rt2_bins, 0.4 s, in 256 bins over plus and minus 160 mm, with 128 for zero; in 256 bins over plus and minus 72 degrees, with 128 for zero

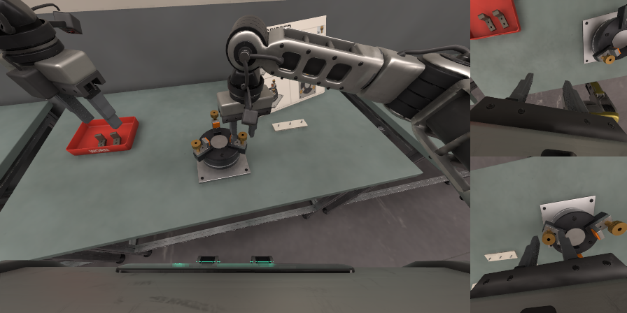R 403 -20 998, 2 0 -100, -28 96 -1, 38. L 359 277 1090, 0 0 -100, -24 -97 0, 60. Base. Head 0 55. Camera 112 0 1308, 57 0 -82, 0 -100 0

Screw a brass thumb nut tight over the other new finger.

0 128 128 128 127 128 176 168 128 128 128 128 128 128 117 128 128 128 128 128
